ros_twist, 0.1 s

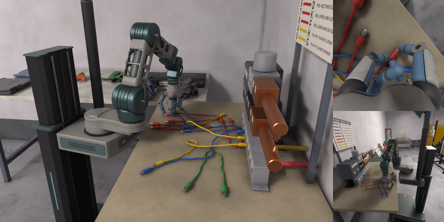R 269 340 23, -3 0 -100, -13 99 0, 4, tips 0 -8 158, 47 0 159, 0 14 159, 23 0 98. Base. Camera 758 -962 601, -35 86 -38, 93 36 -2

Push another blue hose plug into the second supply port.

twist: {linear: {x: 0.000, y: 0.000, z: 0.000}, angular: {x: 0.00, y: 0.00, z: 0.00}}
gripper: {position: 0.000}
thumb: {thumb_x: 0.000, thumb_y: -0.084, thumb_z: 0.039}
index: {index_x: 0.026, index_y: 0.000, index_z: -0.014}
middle: {middle_x: 0.000, middle_y: 0.000, middle_z: 0.000}
ring: {ring_x: 0.000, ring_y: 0.000, ring_z: 0.000}
cmd_vel: {linear: {x: 0.000, y: 0.000}, angular: {z: 0.00}}
